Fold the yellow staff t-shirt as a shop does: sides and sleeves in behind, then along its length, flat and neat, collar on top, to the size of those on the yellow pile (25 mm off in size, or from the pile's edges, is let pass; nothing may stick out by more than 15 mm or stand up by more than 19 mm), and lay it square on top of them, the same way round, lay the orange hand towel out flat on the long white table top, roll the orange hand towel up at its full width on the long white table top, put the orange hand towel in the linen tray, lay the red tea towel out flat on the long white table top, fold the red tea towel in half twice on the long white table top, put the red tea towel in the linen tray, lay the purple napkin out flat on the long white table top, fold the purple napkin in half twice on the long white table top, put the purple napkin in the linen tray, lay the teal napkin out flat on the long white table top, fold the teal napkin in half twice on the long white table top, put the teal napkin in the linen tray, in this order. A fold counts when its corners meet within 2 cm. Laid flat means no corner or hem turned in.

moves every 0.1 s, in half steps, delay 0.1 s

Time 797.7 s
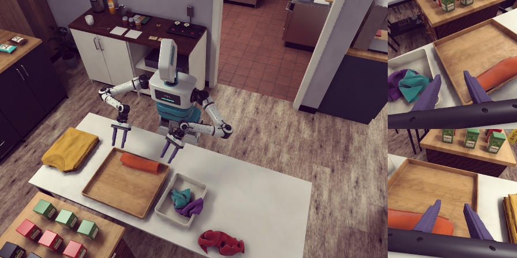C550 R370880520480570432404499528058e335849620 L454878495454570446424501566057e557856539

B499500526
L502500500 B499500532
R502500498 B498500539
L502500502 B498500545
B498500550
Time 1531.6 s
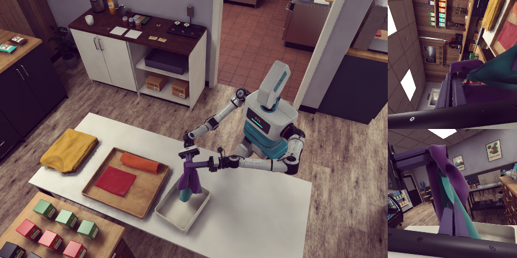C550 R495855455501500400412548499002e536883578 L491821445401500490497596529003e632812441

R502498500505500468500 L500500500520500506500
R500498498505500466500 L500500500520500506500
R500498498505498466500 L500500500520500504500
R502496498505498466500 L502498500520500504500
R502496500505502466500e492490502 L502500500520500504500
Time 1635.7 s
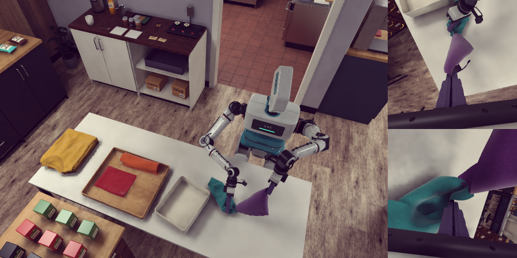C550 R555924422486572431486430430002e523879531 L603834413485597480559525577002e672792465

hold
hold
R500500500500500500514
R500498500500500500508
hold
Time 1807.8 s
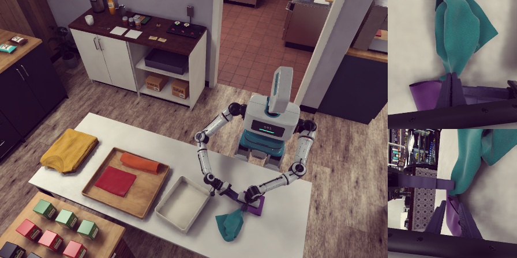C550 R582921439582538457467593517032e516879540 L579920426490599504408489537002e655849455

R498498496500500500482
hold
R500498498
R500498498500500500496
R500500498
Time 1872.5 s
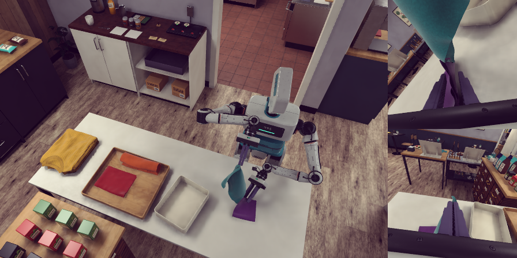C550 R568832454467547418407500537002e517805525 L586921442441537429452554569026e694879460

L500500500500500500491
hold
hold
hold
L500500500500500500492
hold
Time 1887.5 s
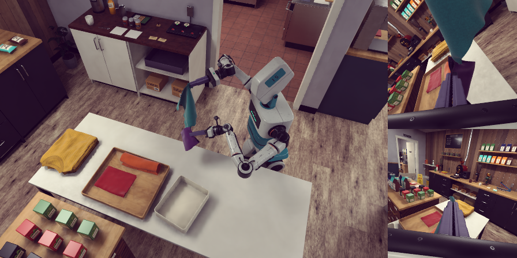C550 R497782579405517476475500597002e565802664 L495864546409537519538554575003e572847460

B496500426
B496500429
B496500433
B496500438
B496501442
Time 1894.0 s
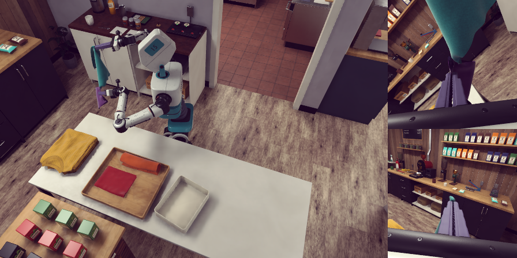C550 R320782666402517487486500599002e397802743 L315864634412537529546554571003e382847539

B505500575
R500500500500498500500 L500500500 B505500578
R500500500 B505500580
B505500581
B505501583
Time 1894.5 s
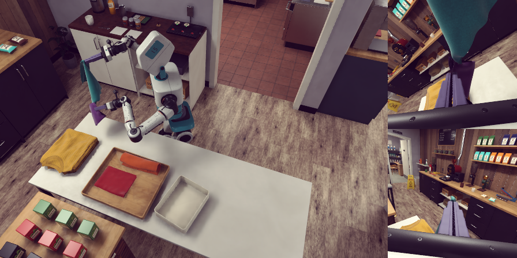C550 R315782622411517457457500590002e366802719 L320864589407537501522554581003e412847520

B505501583
B505500583
B505500583
B504501582
B504501580
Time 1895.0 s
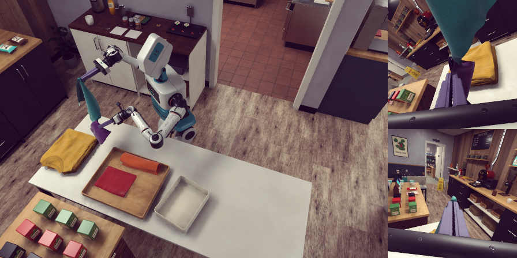C550 R324782576429517432431500572002e342802684 L340864547412537471496554584003e448847510

B505500578
B505500575
B504500572
B504500568
B504500564
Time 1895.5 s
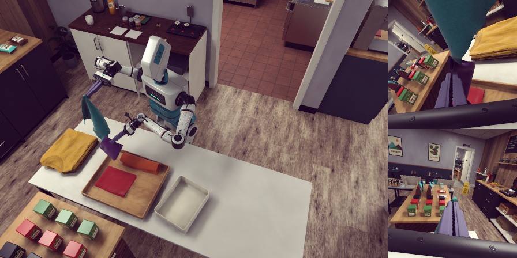C550 R345782540451517414413500550002e331802648 L367864516423537448472554579003e482847511

B504500559
B503500554
B503501549
R500498502 B503501544
L498500500 B502500538
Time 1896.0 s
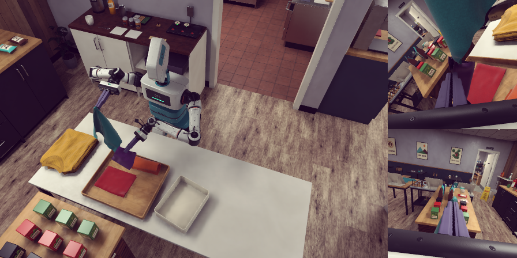C550 R365782518469517406405500531002e330802621 L392864499435537433457554572003e506847517

R498500502 B501500532
B501500525
R498500502 B501500519
L498500500 B501500512
B501500506
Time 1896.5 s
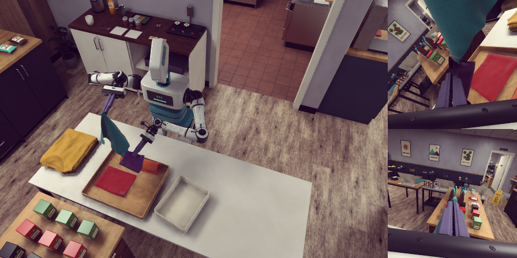C550 R375782510478517404403500522002e331802610 L404864493442537428450554568003e515847521

hold
hold
hold
hold
hold
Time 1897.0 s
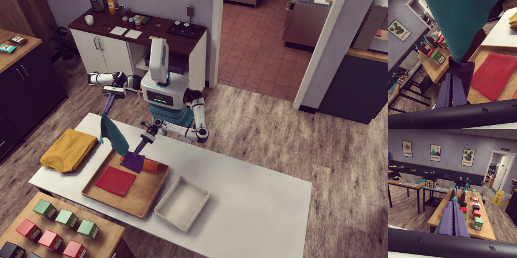C550 R375782510478517404402500522002e331802609 L404864493442537428450554568003e515847521

hold
hold
hold
hold
hold
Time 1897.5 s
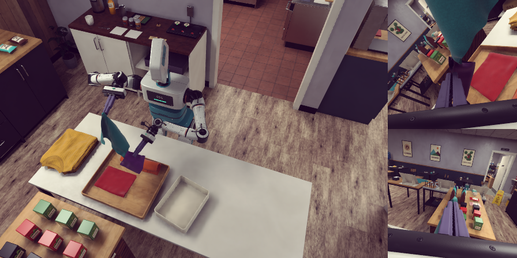C550 R375782510478517404402500522002e331802609 L404864493442537428450554568003e515847521

hold
hold
hold
hold
hold
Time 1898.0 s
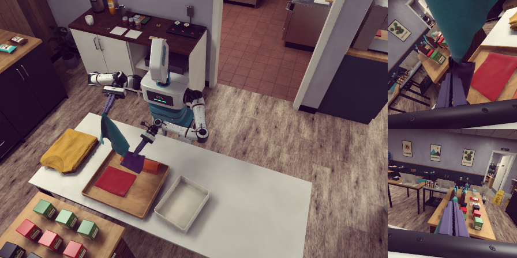C550 R375782510478517404402500522002e331802609 L404864493442537428450554568003e515847521

hold
hold
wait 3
R506506474 L504508472500500498500
R511514446 L507516446502500496500
R513518434500502500500 L511520434504502496500
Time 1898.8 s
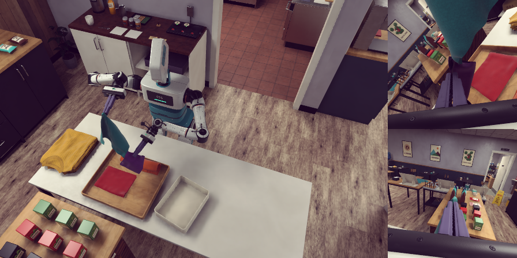C550 R376783506478517404402500522002e333802605 L404865489443538428451555568003e516847522

R511516438 L511518436502502496500
R511514440 L511516438502500494500
R511516438e525502466 L509516436502500494500
R513518438 L509516436502500496500
R513516442498502502500 L509516438502500496500e500490498
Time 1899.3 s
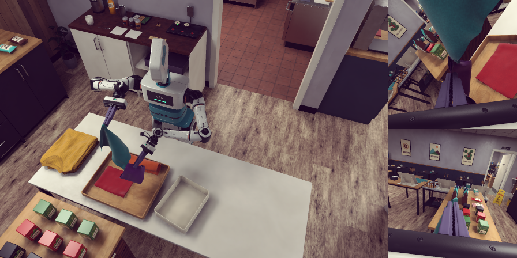C550 R379788488477518404403500523002e339803595 L407870471444543429454555570003e519847522

R509520446 L507520444502500496500e496490498
R505526452500500500500 L505524450502500496500
R505528456 L503528454502500494500
R505530456502498500500 L503530454502500494500
R503528456 L503530454502500496500
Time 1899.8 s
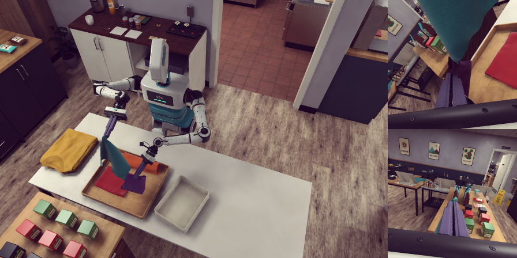C550 R381794474476518404403500524002e345807587 L408877456446547430457556571003e516846521

R503530456502500498500 L503530454502500496500
R503530456 L503528452502500494500
R505530454502500500500 L501528454502500494500
R505530454e524508480 L501528454502498496500
R503526458 L503526458502498496500
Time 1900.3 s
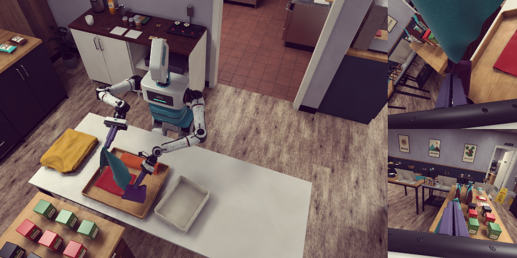C550 R382803461477520405403500524002e351811580 L409885443448551431460556572003e510847521

R502514476 L504516474
hold
hold
hold
hold
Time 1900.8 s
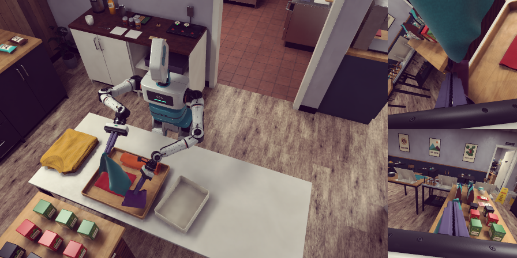C550 R382805457477520405403500524002e353811579 L409888439449552431460557572003e508847521

hold
R500500500 L500500500
hold
hold
hold
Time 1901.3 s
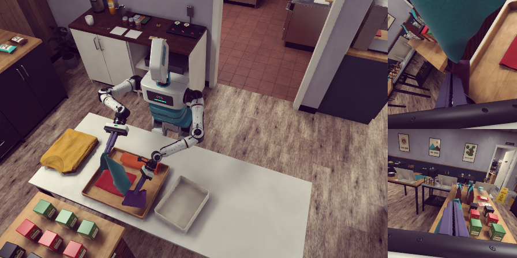C550 R382805457477520405403500524002e353811579 L409888439449552431460556572003e508847521

hold
hold
hold
hold
hold
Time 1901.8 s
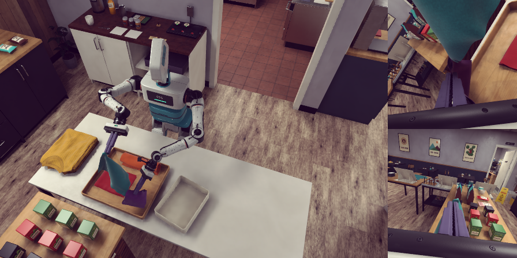C550 R382805457477520405403500524002e353812579 L409888439449552431460556572003e508847521

hold
hold
hold
hold
hold
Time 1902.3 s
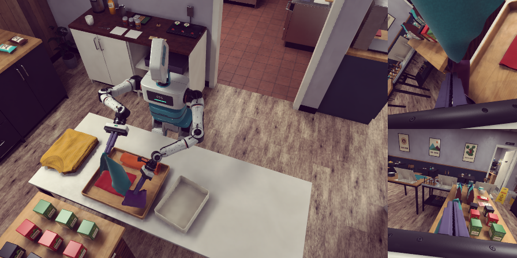C550 R382805457477520405403500524002e353812579 L409888439449552431460556572003e508847521

hold
hold
hold
hold
hold
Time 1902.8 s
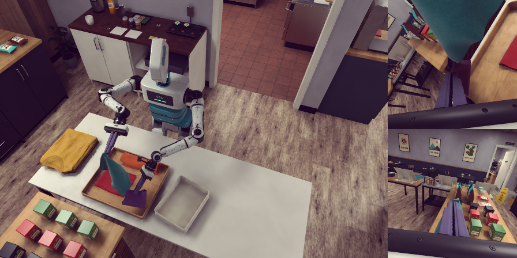C550 R382805457477520405403500524002e353812579 L409888439449552431460556572003e508847521

hold
hold
hold
hold
hold
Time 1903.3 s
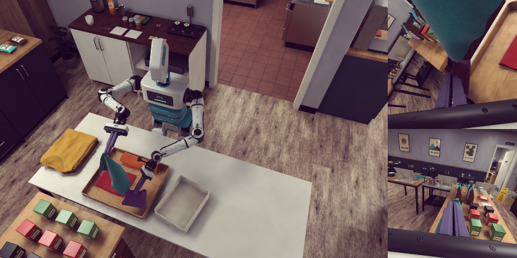C550 R382805457477520405403500524002e353812579 L409888439449552431460556572003e508847521

hold
hold
hold
hold
hold
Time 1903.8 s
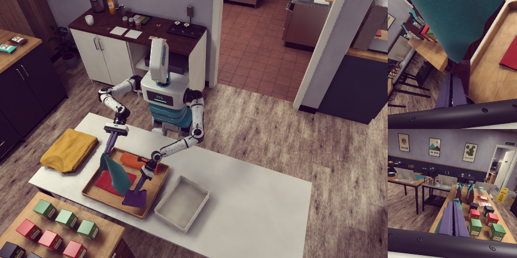C550 R382805457477520405403500524002e353812579 L409888439449552431460556572003e508847521

hold
hold
hold
hold
hold
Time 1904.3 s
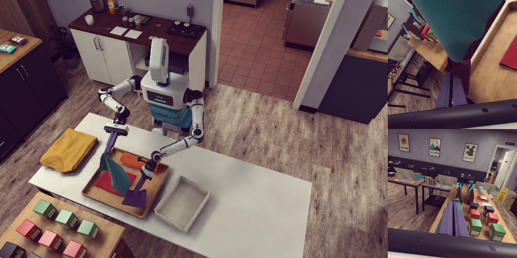C550 R382805457477520405403500524002e353812579 L409888439449552431460556572003e508847521

hold
hold
hold
R496512500502500500500 L494512500500500498500
R490524498504500500500 L488524500502500496500
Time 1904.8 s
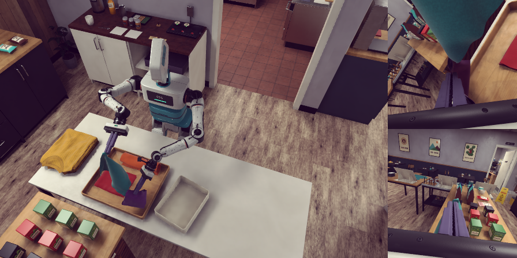C550 R382806457477521405403500524002e353812579 L409889439450553431461557572003e507847521

R488530498 L486530500502500496500
R490528498502500498500 L488528500502500496500
R490526500504500498500 L488528500502500496500
R490528502 L488528502502500494500
R490532508502500500500 L490532510502500494500
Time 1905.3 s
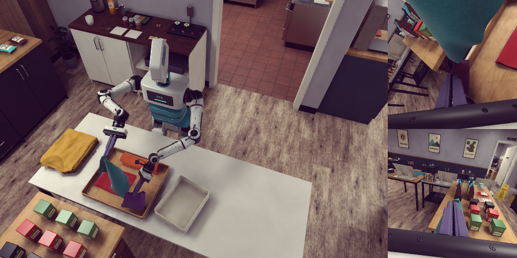C550 R379814457477524406403500524002e350816579 L405897439452556433463557574003e501850521

R490534514502500500500 L494534516504498492500e486502502
R494534518504500500500 L494536520504500492500e486500500
R492534520504500500500 L494534520504500492500
R492534518504500498500e480508512 L494536520504500490500
R492534518504500498500e482506512 L492536520504500490500
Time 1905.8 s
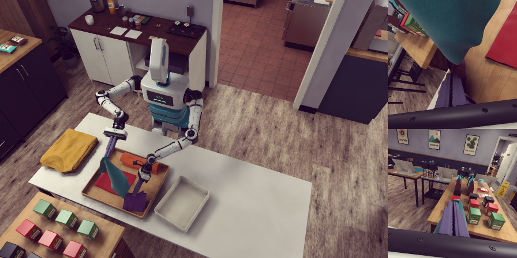C550 R377824462477526406403500524002e345819582 L403906444457562435468557575003e497851522

R492534520e482510512 L494534522504498490500
R492532522504500500500 L496532524506498490500
R492528522 L494530526506500490500
R492528522504500500500 L496530526506500490500
R494528522 L494530524504500490500
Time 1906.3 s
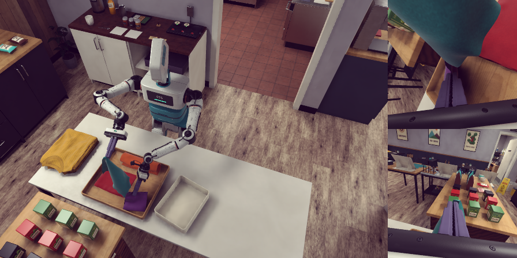C550 R375832468477529407403499524002e340822586 L402915451463569437472556578003e492853523

R492528522504500498500 L494528524504500490500
R492524520 L496524524504500492500
R494520520502500500500 L496518522504500494500
R496518520504500500500 L496516522502500494500
R496518520 L498518522502500494500
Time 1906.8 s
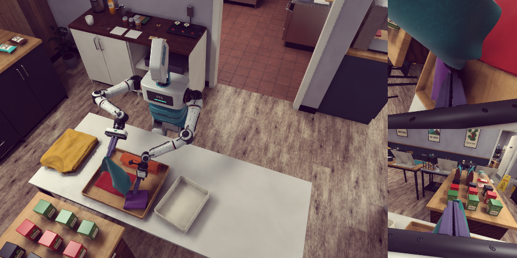C550 R373839473477532408403500524002e336825589 L401921457469573439476556579003e489855524

R496518520504500500500 L498518522502500496500
R496516520 L498516520502500496500
R498510512502500498500 L498510512
hold
R500500500
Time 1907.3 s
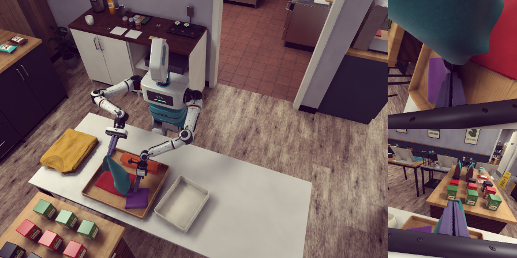C550 R372842477478534409403500524002e334826591 L400924461471574440478556580003e488856525

hold
hold
hold
hold
hold
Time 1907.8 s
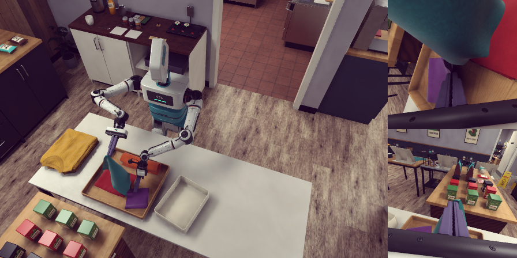C550 R373842477478534409403500524002e334826591 L400924461471574440478556580003e488856525

hold
hold
hold
hold
hold
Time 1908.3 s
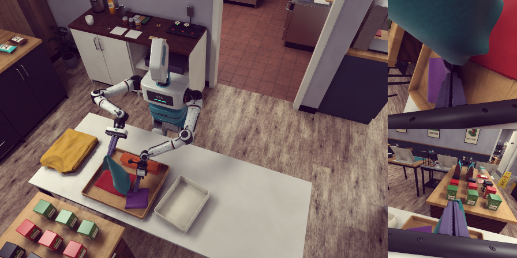C550 R372842477478534409403500524002e334826591 L400924461471574440478556580003e488856525

hold
hold
hold
hold
hold
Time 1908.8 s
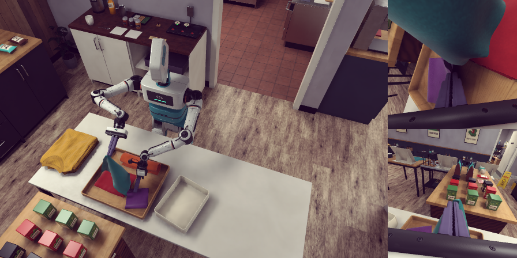C550 R372842477478534409403500524002e334826591 L400924461471574440478556580003e488856525

hold
hold
hold
hold
hold
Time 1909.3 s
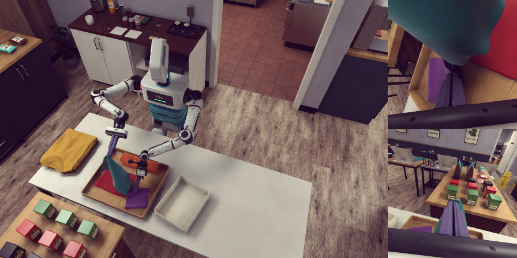C550 R373842477478534409403500524002e334826591 L400924461471574440478556580003e488856525

hold
hold
hold
L500498500500500500514
R500500502 L500498500500500500511
R500502502
